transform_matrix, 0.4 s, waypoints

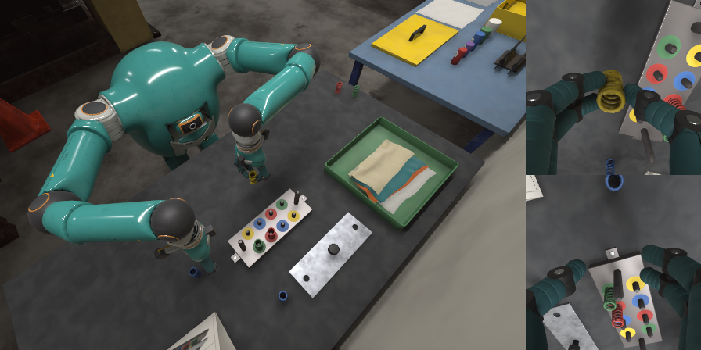R 585 -205 157, 0 0 -100, -97 23 0, 50, tips 0 -34 146, 12 33 147, -12 32 147. L 484 28 157, -1 0 -100, 97 23 -1, 16, tips 0 17 145, 12 -15 146, -12 -17 146. Base. Camera 810 -165 777, -42 30 -86, 64 77 -5
right matrix: -0.229 -0.973 0.001 0.585 -0.973 0.229 0.000 -0.205 0.000 -0.001 -1.000 0.157; gripper: 0.050; thumb: 0.000 -0.034 0.146; index: 0.012 0.033 0.147; middle: -0.012 0.032 0.147
left matrix: -0.233 0.972 -0.010 0.484 0.973 0.233 0.001 0.028 0.003 -0.009 -1.000 0.157; gripper: 0.016; thumb: 0.000 0.017 0.145; index: 0.012 -0.015 0.146; middle: -0.012 -0.017 0.146
base: 0.000 0.000 0.000

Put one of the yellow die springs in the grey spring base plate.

right matrix: -0.177 -0.984 0.001 0.561 -0.984 0.177 -0.001 -0.271 0.001 -0.001 -1.000 0.143; gripper: 0.051; thumb: 0.000 -0.035 0.146; middle: -0.012 0.033 0.147
left matrix: -0.263 0.965 0.002 0.579 0.965 0.263 0.002 0.058 0.002 0.003 -1.000 0.159; gripper: 0.001; thumb: 0.000 0.010 0.143; index: 0.012 -0.011 0.145; middle: -0.012 -0.012 0.144
